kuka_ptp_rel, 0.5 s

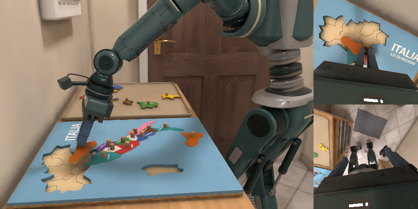R joints 96 34 -61 118 -69 115 -90, 332 -120 331, 0 0 -100, 0 -100 0, 110. L joints 61 124 -112 80 -69 29 -162, 40 781 60, 12 35 -93, 94 -34 -1, 10. Torso joints 444. Base. Camera -607 1014 375, 77 -55 -32, -59 -81 0

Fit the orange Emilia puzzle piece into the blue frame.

L: PTP_REL {A1 0.27, A2 -0.52, A3 -0.93, A4 -0.14, A5 -0.05, A6 -0.79, A7 0.27}
L: GRIP(0.0)
